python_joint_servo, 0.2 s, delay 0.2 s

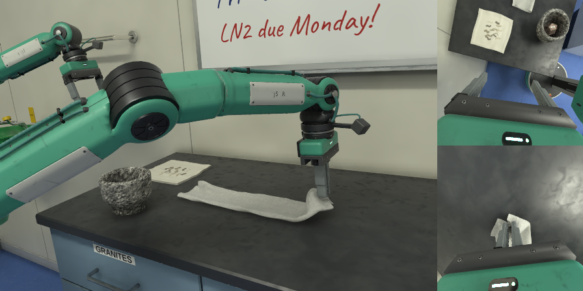R joints -46 132 10 47 136 -81 -112, 612 -730 917, -1 -8 -100, -100 4 0, 7. L joints 118 15 -86 69 -60 93 -25, 620 -18 1106, 2 -31 -95, -100 -8 0, 100. Torso joints 427. Camera -113 -935 1228, 81 52 -26, 52 -85 -8
right.servo_j([-0.808, 2.311, 0.179, 0.812, 2.376, -1.408, -1.963])
right.gripper.move(0.007)
left.servo_j([2.063, 0.262, -1.497, 1.197, -1.039, 1.631, -0.437])
left.gripper.move(0.100)
torso.move(0.427)

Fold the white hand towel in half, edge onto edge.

right.servo_j([-0.614, 2.372, 0.230, 1.071, 2.132, -1.443, -1.698])
right.gripper.move(0.005)
left.servo_j([2.062, 0.260, -1.497, 1.196, -1.040, 1.630, -0.437])
